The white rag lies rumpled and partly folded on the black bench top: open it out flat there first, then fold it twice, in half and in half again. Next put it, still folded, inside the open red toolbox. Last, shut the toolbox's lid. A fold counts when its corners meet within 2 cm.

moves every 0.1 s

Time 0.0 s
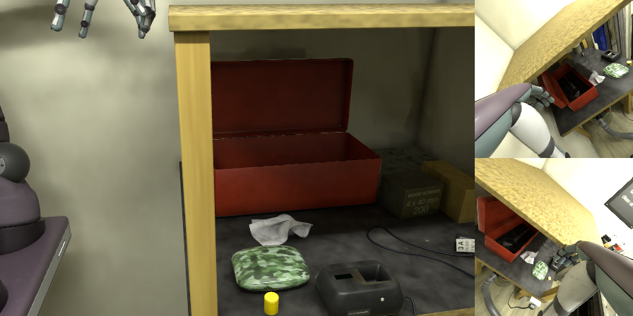C523 R444510412500600500599500516114t515476637i521609641m504609641r487610636l472611618e370514354 L424520490500600500401500483115t515524637i521391641m504391641r487390636l472389618e322516498

hold
R499500500m500498500
Ri498500500m500476498r500488501l500497502
Ri496500500m501443479r501451491l498472508
Ri495500500m502433452r502429464l501433494 L499499499
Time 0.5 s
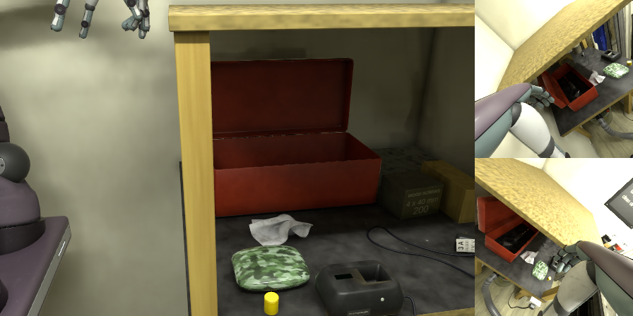C523 R444510412500600500599500516098t515476637i518609641m505566630r488577633l471593625e370514354 L424520491500600500401500483115t515524637i521391641m504391641r487390636l472389618e322516498

Ri496500500m502454446r504440438l505424460
Rm502482462r503470450l507453439
Rm501496485r502493476l504487453
Rm500499495r500499492l502502483
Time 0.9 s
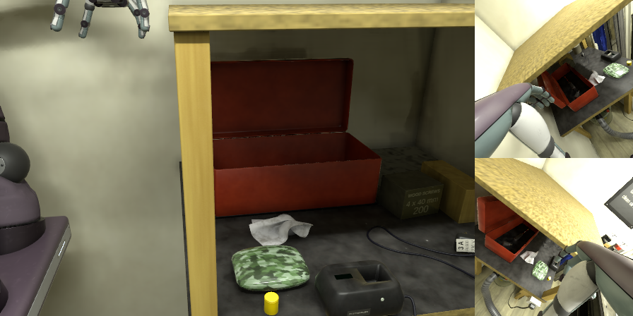C523 R444510412500600500599500516082t515475637i515609641m507535582r492531576l477530566e370514354 L424519490500600500401500483115t515524637i521391641m504391641r487390636l472389618e322516498

Rr500501494l501501495
Rl501501497 L499500500
R500502499l500501497 L499502500
R500507499r500500499e500508500 L499508500e500508500
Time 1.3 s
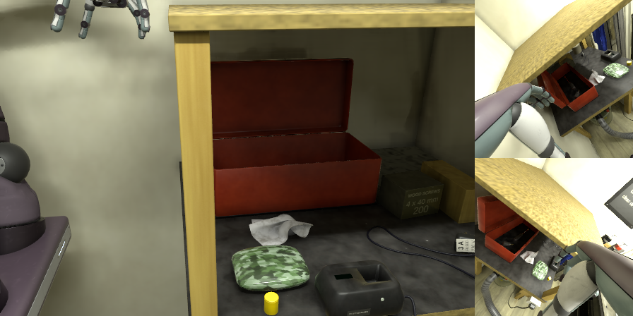C523 R444510412500600500599500516082t515475637i515609641m506535580r491532571l478532563e370514354 L424520490500600500401500483115t515524637i521391641m504391641r487390636l472389618e322517498

R500515499e500516501 L500515500e501516500
R499522500e500523501 L500522500e501523500
R499527500e499525498 L500527500e499525500
R499529500e498526497 L499529499e497526500
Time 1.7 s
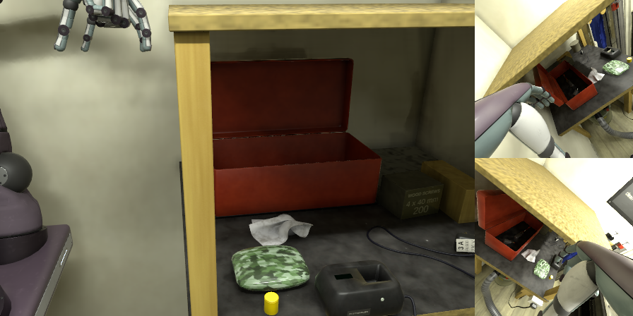C523 R444519412500600500599500516082t515475637i515609641m506535580r491532570l478532563e370521354 L424529491500600500401500483115t515524637i521391641m504391641r487390636l472389618e322523498

R499529500e499526497 L499528499e497526499
R500526500e499525499 L499526500e499525500
R500523500e500524500 L500524500e500524500
R500523499e500524500 L500523500e500524500
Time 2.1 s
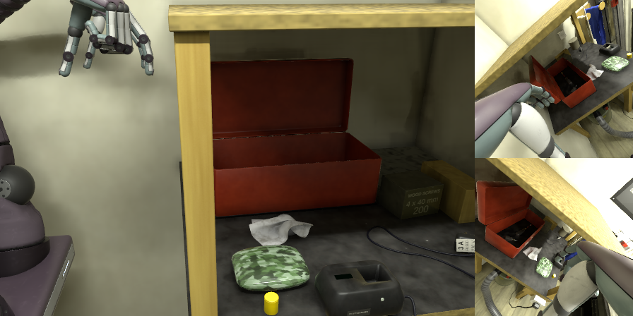C523 R445528412500600500599500516082t515475637i515609641m506535580r491532570l478532563e369530353 L424538490500600500401500483115t515524637i521391641m504391641r487390636l472389618e321533498

R499524499e500524500 L499524500e500524500
R499524499e500525500 L499524499e500525500
R499524500e500525500 L499524499e500525500
R499523500e501525501 L500523500e501525500
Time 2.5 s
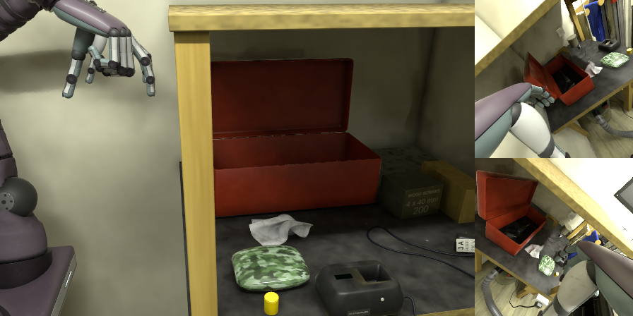C523 R444536412500600500599500516082t515475637i515609641m506535580r491532570l478532563e369539353 L424546490500600500401500484115t515524637i521391641m504391641r487390636l472389618e321542498

R500525500e500525500 L500525500e500525500
R500524500e500525500 L500524500e500525500
R500524500e500525500 L499524500e500525500
R499522499e500525501 L499522500e501525500
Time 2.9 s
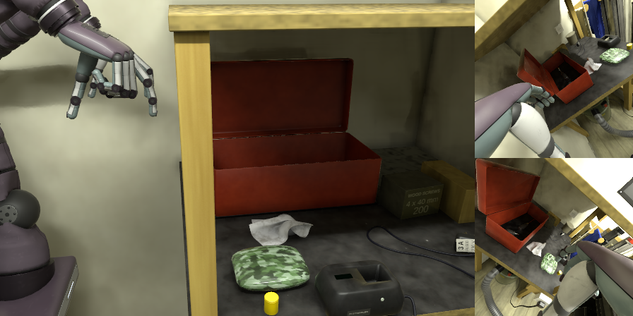C523 R445546412500600500599500516082t515475637i515609641m506535580r491532570l478532563e370548353 L424556490500600500401500483115t515524637i521391641m504391641r487390636l472389618e321551498

R499519499e502524503 L499519499e503524501
R499513500e502519503 L500513499e504519501
R500507500
L500502500
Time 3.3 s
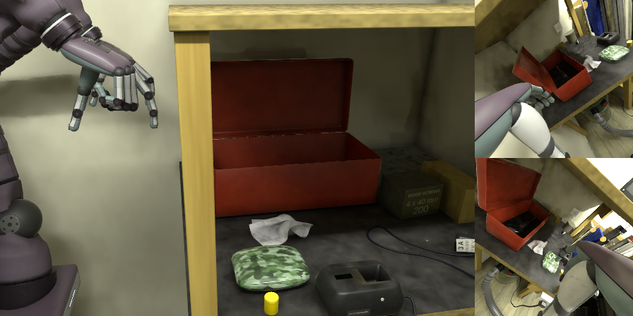C523 R444551412500600500599500516082t515475637i515609641m506535580r491532570l478532563e370555354 L424560490500600500401500483115t515524637i521391641m504391641r487390636l472389618e323558498

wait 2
R499500500
hold
R500501500t500506502i500493500
R504505501500502499500t500511502i500488500
